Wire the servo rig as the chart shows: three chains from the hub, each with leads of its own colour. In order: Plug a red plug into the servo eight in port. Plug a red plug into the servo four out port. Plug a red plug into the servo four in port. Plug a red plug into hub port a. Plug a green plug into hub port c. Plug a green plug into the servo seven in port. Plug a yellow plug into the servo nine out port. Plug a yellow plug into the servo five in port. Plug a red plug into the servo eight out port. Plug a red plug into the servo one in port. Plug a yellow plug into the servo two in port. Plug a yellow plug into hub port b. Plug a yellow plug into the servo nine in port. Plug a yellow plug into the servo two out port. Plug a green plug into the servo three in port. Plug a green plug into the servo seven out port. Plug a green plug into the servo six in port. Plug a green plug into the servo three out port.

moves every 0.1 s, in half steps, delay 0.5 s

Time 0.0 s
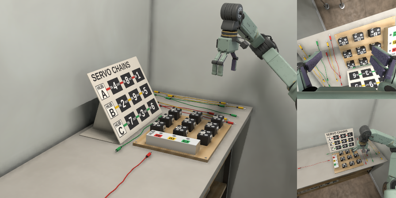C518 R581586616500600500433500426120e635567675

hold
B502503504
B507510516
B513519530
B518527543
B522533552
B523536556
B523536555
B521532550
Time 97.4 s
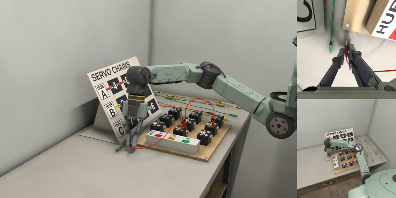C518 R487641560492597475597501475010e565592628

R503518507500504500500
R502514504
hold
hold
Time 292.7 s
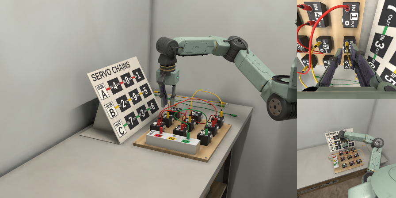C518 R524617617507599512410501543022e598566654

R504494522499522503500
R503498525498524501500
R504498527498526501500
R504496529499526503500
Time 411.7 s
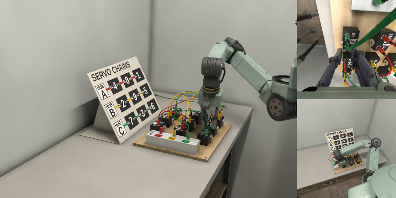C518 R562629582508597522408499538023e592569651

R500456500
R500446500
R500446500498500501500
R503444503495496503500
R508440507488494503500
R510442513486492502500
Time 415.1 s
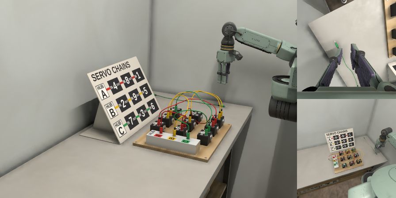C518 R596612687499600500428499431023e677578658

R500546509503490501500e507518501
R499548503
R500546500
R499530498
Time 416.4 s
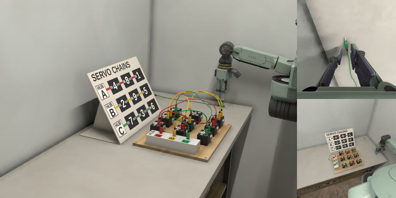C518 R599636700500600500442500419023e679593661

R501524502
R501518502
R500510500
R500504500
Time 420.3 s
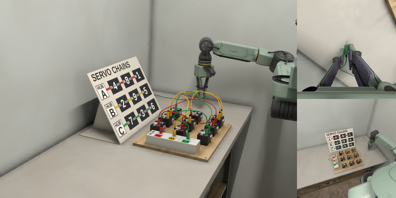C518 R569630688500600503407501463010e658584668

R451510485510534502500
R454512486513532499500
R459514488514528498500
R464516488514528498500
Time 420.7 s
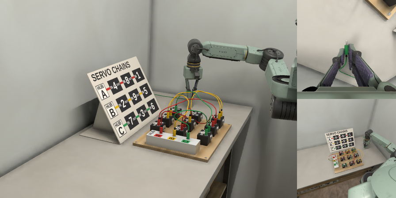C518 R555632684500600507400501491010e646581669

R473516484513526499500
R477516480513524499500
R482514471510518498500
R485512463507512497500
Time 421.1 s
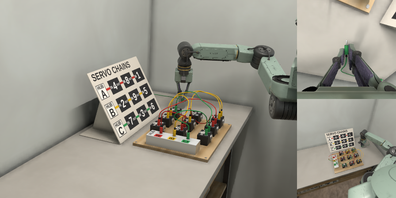C518 R543635681504599516402501518010e631578668

R485512463508510498500
R487514466508508498500
R490520474505506497500
R492524484
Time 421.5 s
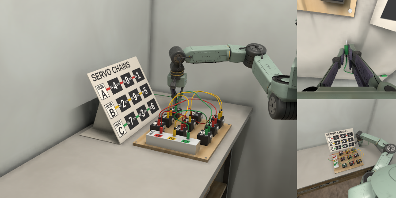C518 R539638677509597523406500534010e625576667

R497520493
hold
hold
hold
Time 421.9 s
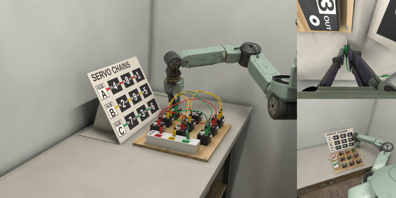C518 R536641669512595528409500541010e618575666

R500498496
R498496490
R497498488
R495502489
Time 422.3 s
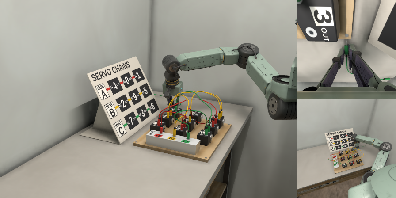C518 R535644668513595528409500542010e616576666

R497502493498502501500
R497500495496502502500
R497498495495500503500
R497494493493498503500
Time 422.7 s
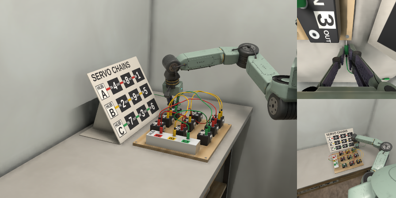C518 R535644667513595528409500542010e616576665

R497490493492500506500
R496490491490500507500
R495488489487498506500
R494488487485498507500
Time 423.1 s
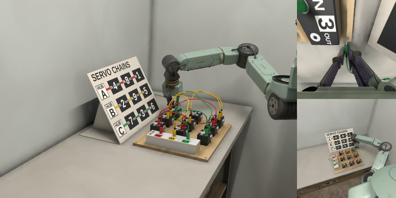C518 R535644666513595527410500543010e615576665

R493488485485500507500
R492490486485500507500
R492492486485498507500
R496492491487500506500
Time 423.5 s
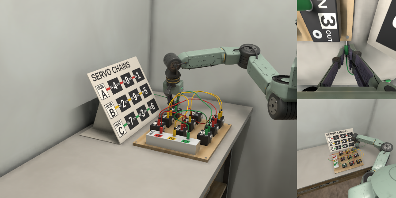C518 R535643666510597523410500543011e617577666

R496494491487500506500
R495494489487500506500
R495496489487500506500
R496498491489500505500
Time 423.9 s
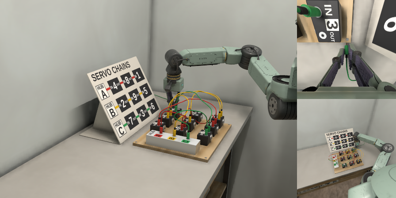C518 R534640664506599513409500542011e619578667

R497500495493500503500
hold
hold
R500498500
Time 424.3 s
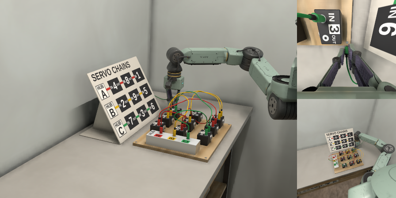C518 R533639662502600504409500542010e621580668

R501494502500500500495
R502478504
R502464504
R501454502
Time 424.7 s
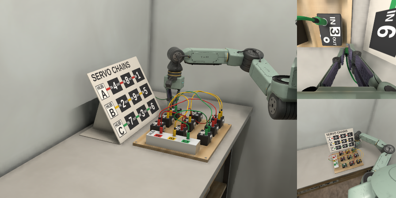C518 R532639661500600500409500542010e622582669

R500454500
R501450502
R503446501
R503444501499500498500
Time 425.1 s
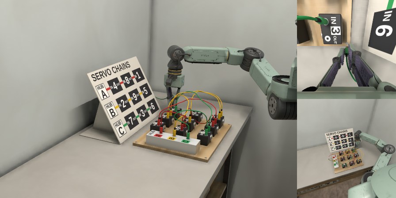C518 R532635661500600500409500542010e622581669

R502440499
R506438493
R514438487
R528434474
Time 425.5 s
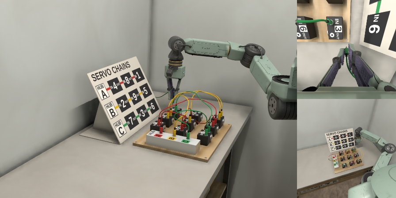C518 R533625662500600500409500542010e622577667

R542436461
R548454451502500499500
R549476444503500497500e533488496
R556494435508500494500e527500501
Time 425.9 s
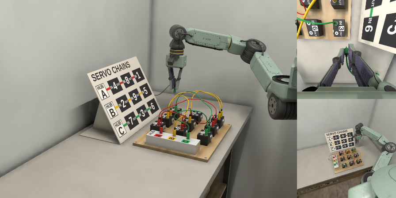C518 R534611661500600500409500542010e622571664

R561504428512500492500
R560506429512500492500
R551506433512500492500e510488493
R534510449510502493500e491506504
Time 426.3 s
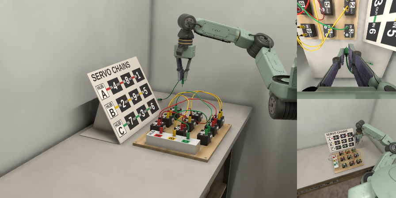C518 R544599650500600502409499542010e630564662

R518518467508500494500
R511538480
R507558486
R505564491
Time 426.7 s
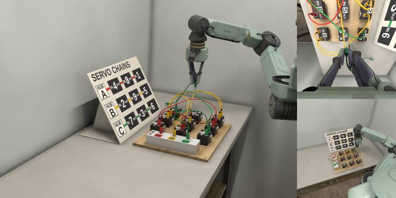C518 R555600637504599511409499542010e635562661

R502558495
R496554495
R491548495
R484542499
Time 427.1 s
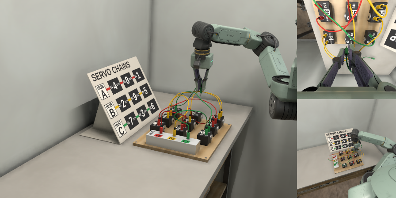C518 R560608629507598516409500542010e633564662

R479534498
R487518500
hold
hold
